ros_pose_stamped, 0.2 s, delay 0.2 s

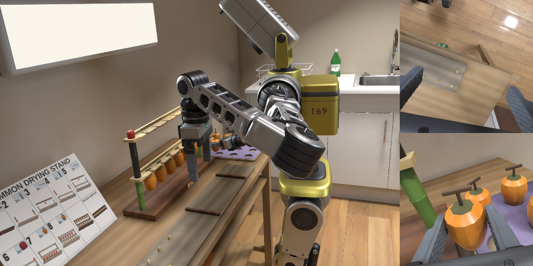R 423 -456 869, 90 -35 -25, -37 -93 0, 49. L 220 400 1132, 0 0 -100, 0 100 0, 110. Base. Camera -46 1175 1489, 30 -90 -31, -95 -29 -9
right_pose: {position: {x: 0.4231, y: -0.4557, z: 0.8687}, orientation: {x: 0.775, y: -0.147, z: 0.604, w: 0.113}}
right_gripper: {position: 0.0492}
left_pose: {position: {x: 0.2199, y: 0.4000, z: 1.1316}, orientation: {x: 0.000, y: -1.000, z: 0.000, w: 0.000}}
left_gripper: {position: 0.1100}
base: {forward: 0.0000, left: 0.0000, turn_left: 0.000}

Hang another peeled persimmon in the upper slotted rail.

right_pose: {position: {x: 0.4373, y: -0.3630, z: 0.9080}, orientation: {x: 0.777, y: -0.128, z: 0.609, w: 0.100}}
right_gripper: {position: 0.0465}
left_pose: {position: {x: 0.2200, y: 0.4001, z: 1.1315}, orientation: {x: 0.000, y: -1.000, z: 0.000, w: 0.000}}
